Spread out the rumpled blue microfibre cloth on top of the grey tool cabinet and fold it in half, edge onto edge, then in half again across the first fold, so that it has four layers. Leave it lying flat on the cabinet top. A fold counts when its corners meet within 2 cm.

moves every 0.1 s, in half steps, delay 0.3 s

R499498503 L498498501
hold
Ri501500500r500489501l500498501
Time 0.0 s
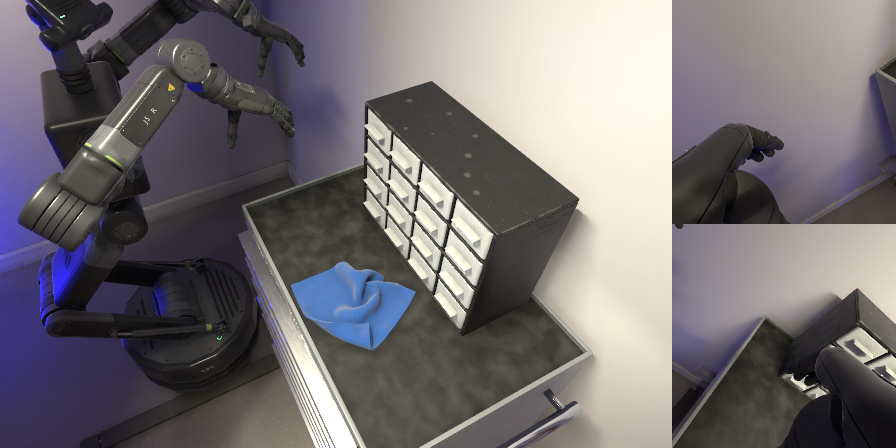C547 R454636438500600500590500544096t515488623i521606624m504606625r487607622l472604602e390619370 L456647528500600500410500456096t515512623i521394624m504394625r487393622l472396602e385620576

Ri502500500m501500500r500458494l502476507
Ri502500500m502500500r502437467l506446496
Rm502500500r503451448l507440468
Rl505463455
Rl501490466
hold
Ri500498501r500501495l500501494
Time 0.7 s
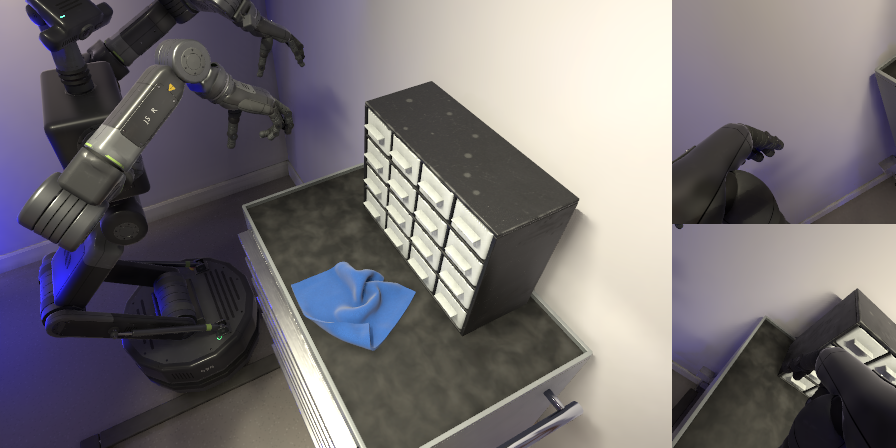C547 R454636439500600500590500544096t515488623i523605624m506606625r489542589l477548596e390619370 L456647528500600500410500456096t515512623i521394624m504394625r487393622l472396602e385620576

R507504489499504498500t500505501i500492501m500495500
R523516470500510496500
R541528451502518493500t500504501m500495500r500500499
R553536436502524493500t500507501i501496500m500495500
R560542426501528491500t500506500i501495500m500495500
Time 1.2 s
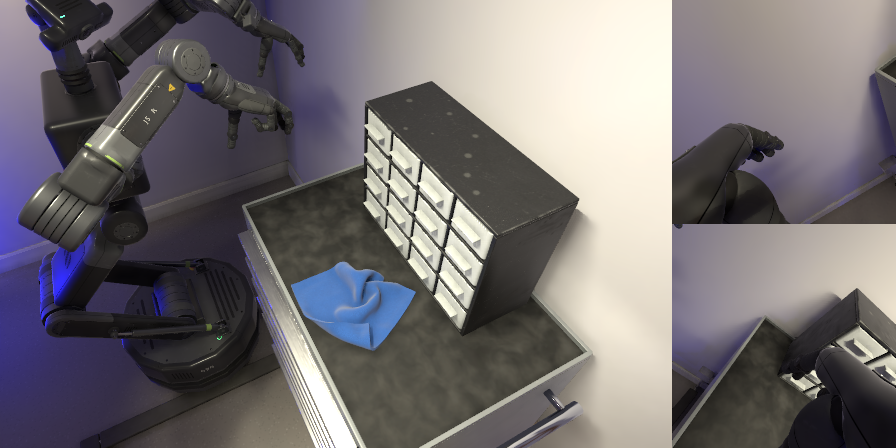C547 R455636438500600500590500544096t515489623i523602625m506605625r490540567l478539560e390619369 L456647528500600500410500456096t515512623i521394624m504394625r487393622l472396602e385620576

R563544423500528489500i500495500m500495500e494544483
R563546423500528489500t500503500i500495500m500495500e484528487
R564546421500530489500t500505500i500495500m500495500e479514491
R564544421500530489500t500505500i500495500m500495500
R566544420500530489500t500504500i500495500m500495500
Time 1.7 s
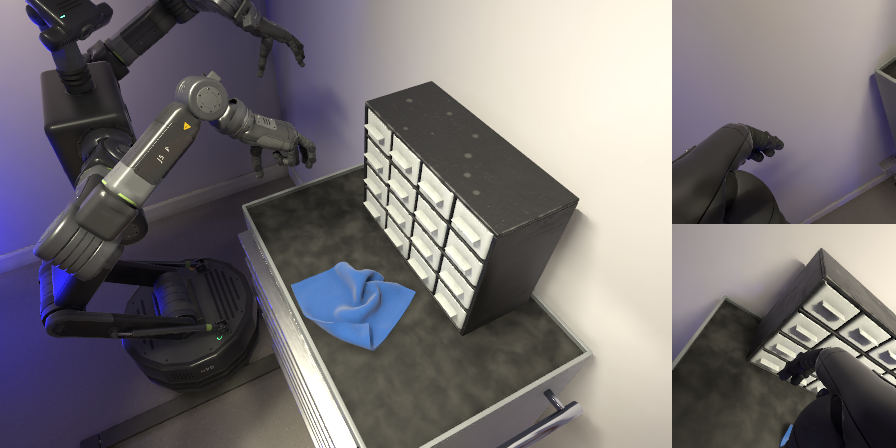C547 R469646422507600501597493525081t515499624i524593625m506596625r490540566l479539560e391632364 L457647528500600500410500456096t515512623i521394624m504394625r487393622l472396602e385620576

R567544417501530491500t500505500i500495500m500495500 L499498503
R567546417500528496500t500505500i500495500m500495500
R568546419501524502500i500495500m500495500
R571544420501520508500t500504500i500495500m500495500
R572544418500520511500t500504500i500495500m500495500
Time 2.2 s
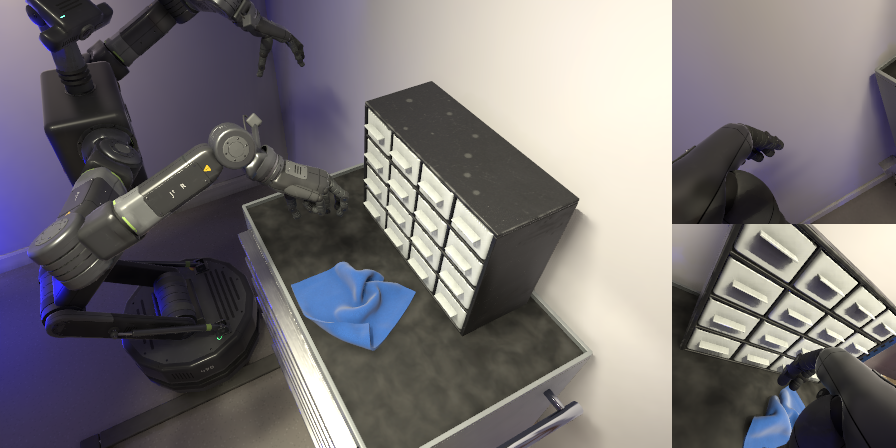C547 R486658402515599500599485500067t515505624i524585625m506588625r490540566l479539560e389634363 L456647528500600500410500456096t515512623i521394624m504394625r487393622l472396602e385620576

R572544418500520511500t500504500i500495500m500495500
R567542422500520511500t500504500i500495500m500495500
R563544423502520510500t500504500i500495500m500495500e604620549
R552542434502516510500t500504500i500495500m500495500
R545530449501512508500t500504500i500495500m500495500
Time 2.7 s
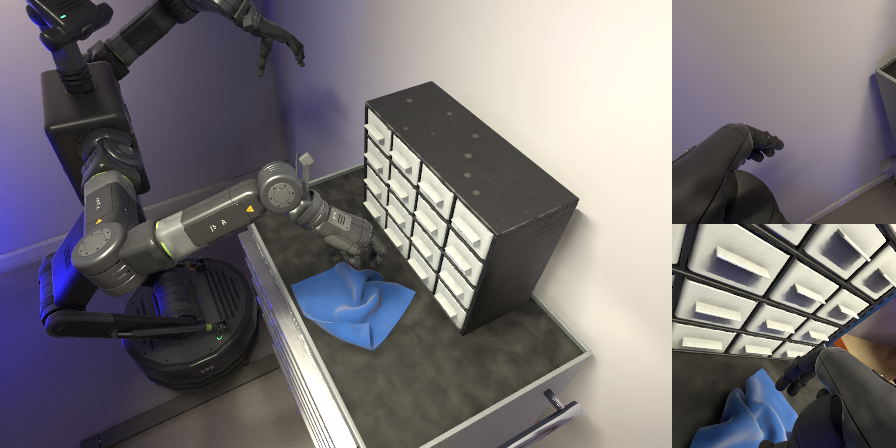C547 R504670381508600499598492482052t515511624i524577625m506581625r490540566l479539560e403644366 L457647528500600500410500456096t515512623i521394624m504394625r487393622l472396602e385620576

R527516469498508505500t500505500i500495500m500495500
Rt500505500i500495500m500495500
R499498496t500505500i500495500m500495500
Rt500505500i500495500m500495500
Rt500505500i500495500m500495500
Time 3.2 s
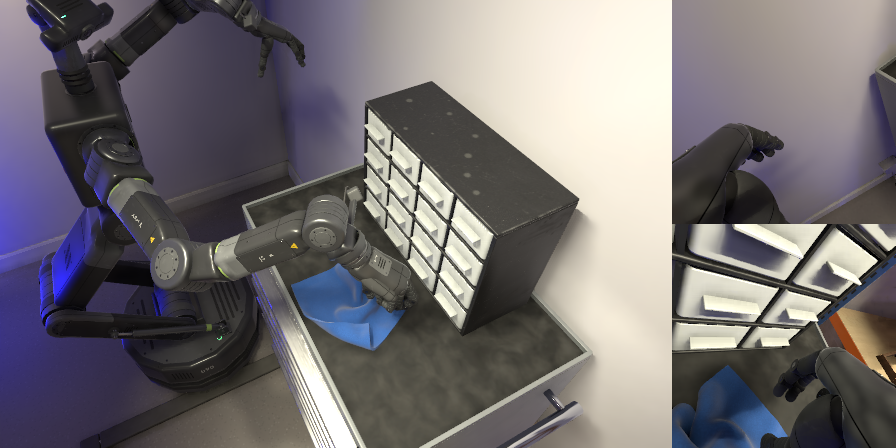C547 R517679366500600501595500470038t515518624i524569625m506572625r490540566l479539560e423663378 L457647528500600500410500456096t515512623i521394624m504394625r487393622l472396602e385620576

Rt500505500i500494500m500495500
Rt500505500i500494500m500495500
R494494502t500505500i500494500m500495500
R492492503t500505500i500494500m500495500
Rt500505500i500494500m500495500
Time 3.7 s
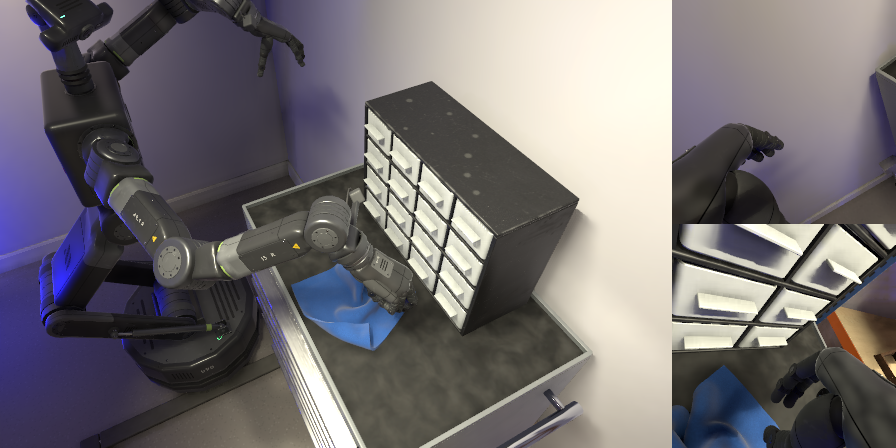C547 R517679366500600499595500470022t515525625i524561626m506564625r490540566l479539560e423664378 L457647528500600500410500455096t515512623i521394624m504394625r487393622l472396602e385620576

Rt499505500m500495500
Rt499505500m500495500
Rt500506500m500495500
R498502501t500506500m500495500
R499520498500502496500t500506500
